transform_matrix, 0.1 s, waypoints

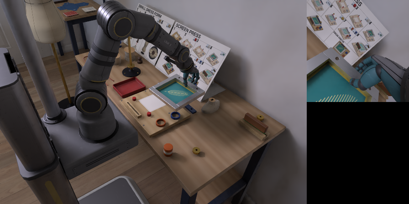R 512 9 154, -7 4 -100, 100 3 -7, 21, tips 13 24 104, 17 57 105, 3 58 104. Base. Camera -99 -613 762, 42 64 -64, 83 -56 0
matrix: -0.025 0.997 -0.068 0.512 0.999 0.028 0.035 0.009 0.037 -0.067 -0.997 0.154; gripper: 0.021; thumb: 0.013 0.024 0.104; index: 0.017 0.057 0.105; middle: 0.003 0.058 0.104
base: 0.000 0.000 0.000

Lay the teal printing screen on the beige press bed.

matrix: -0.030 0.997 -0.069 0.485 0.999 0.033 0.036 0.076 0.038 -0.068 -0.997 0.130; gripper: 0.007; thumb: 0.016 0.043 0.098; index: 0.017 0.045 0.102; middle: 0.004 0.054 0.103
base: 0.000 0.000 0.001
